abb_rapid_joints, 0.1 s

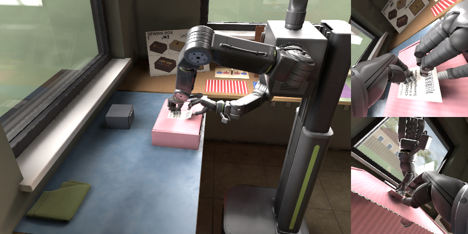R joints -4 14 -57 112 96 62 -94, 419 -8 107, 82 0 -57, 57 -9 82, 18, tips 13 23 105, 18 53 105, 3 53 105, -11 54 102, -23 56 92. L joints 108 10 -147 102 -10 -9 125, 483 -14 88, 3 -5 -100, -47 88 -5, 0, tips 11 -56 95, 17 -32 101, 3 -38 101, -10 -40 101, -23 -44 91. Torso joints 729. Base. Camera 295 1093 753, 15 -84 -52, -98 -17 -1
T_ROB_R: MoveAbsJ [-3.8,14.0,-57.4,112.1,96.2,62.3,-94.1], vmax, fine, tool0;
T_ROB_R: g_MoveTo 17.9;
T_ROB_R: Set_thumb [12.8,22.8,105.0];
T_ROB_R: Set_index [17.7,53.2,105.4];
T_ROB_R: Set_middle [2.9,53.3,104.8];
T_ROB_R: Set_ring [-10.6,53.9,101.9];
T_ROB_R: Set_little [-23.3,55.6,91.6];
T_ROB_L: MoveAbsJ [108.3,9.9,-146.9,101.5,-10.2,-8.8,124.6], vmax, fine, tool0;
T_ROB_L: g_MoveTo 0.0;
T_ROB_L: Set_thumb [10.7,-56.4,95.1];
T_ROB_L: Set_index [16.7,-32.4,101.3];
T_ROB_L: Set_middle [3.3,-38.0,101.4];
T_ROB_L: Set_ring [-10.1,-40.3,101.3];
T_ROB_L: Set_little [-23.2,-44.2,91.4];
Set_torso [729.0];
Set_base [0.0,0.0,0.0];

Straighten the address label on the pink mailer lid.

T_ROB_R: MoveAbsJ [-4.0,14.0,-57.5,112.7,96.4,62.3,-94.6], vmax, fine, tool0;
T_ROB_R: g_MoveTo 16.3;
T_ROB_R: Set_thumb [12.5,24.5,104.0];
T_ROB_R: Set_index [17.1,53.3,105.4];
T_ROB_R: Set_middle [2.8,53.1,104.9];
T_ROB_R: Set_ring [-10.5,53.5,101.9];
T_ROB_R: Set_little [-23.7,55.6,91.6];
T_ROB_L: MoveAbsJ [107.1,10.1,-146.7,100.6,-10.7,-8.6,124.3], vmax, fine, tool0;
T_ROB_L: Set_thumb [16.9,-69.5,85.5];
T_ROB_L: Set_index [15.4,-22.0,95.0];
T_ROB_L: Set_middle [4.0,-36.1,100.3];
T_ROB_L: Set_ring [-10.5,-42.2,102.5];
T_ROB_L: Set_little [-23.3,-44.1,91.4];
Set_base [-0.2,-0.1,0.0];
